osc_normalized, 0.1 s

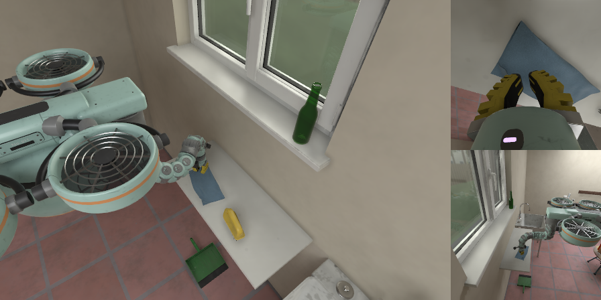R 530 20 925, 1 0 -100, 55 -84 0, 13. Camera 113 -753 1961, 42 56 -71, 81 -59 2

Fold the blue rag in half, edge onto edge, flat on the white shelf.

[0.000, 0.000, 0.000, 0.000, 0.000, 0.000, 0.81]
